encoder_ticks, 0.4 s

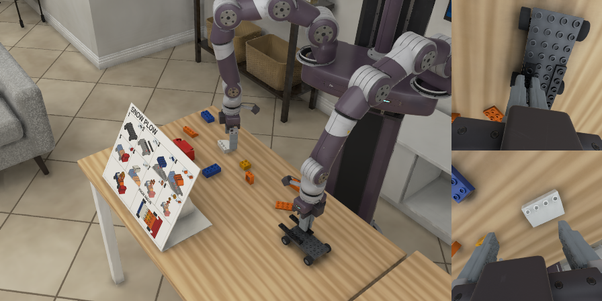R joints 58 60 27 104 -4 -11 -3, 211 -424 72, 1 1 -100, -79 -62 -1, 88. L joints -27 72 25 57 -1 26 94, 467 -20 61, 0 0 -100, 92 -40 0, 9. Torso joints 832. Base. Camera 1451 225 1159, -68 -37 -63, -49 87 1
2707,2732,2354,3236,2008,1920,2018,88,1738,2863,2333,2697,2042,2345,3121,9,832,0,0,2048

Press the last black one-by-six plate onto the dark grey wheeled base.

2926,2802,2231,3168,1932,2037,1711,88,1739,2863,2332,2697,2043,2345,3119,0,832,0,0,2048
